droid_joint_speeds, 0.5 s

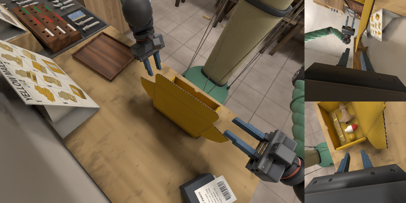R joints 59 34 -78 98 78 -69 -32, 742 -16 170, -5 39 -92, 100 2 -4, 34. L joints 17 19 9 87 106 -93 111, 767 310 266, 13 -99 0, 99 13 -8, 34. Torso joints 890. Base. Camera 1007 244 612, -33 -32 -89, -75 65 5

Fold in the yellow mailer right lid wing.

[-0.05, -0.01, 0.24, -0.33, 0.65, 0.00, -0.76, 0.70, 0.00, 0.00, 0.00, 0.00, 0.00, 0.00, 0.00, 0.69, 0.000, 0.000, 0.000, 0.000]
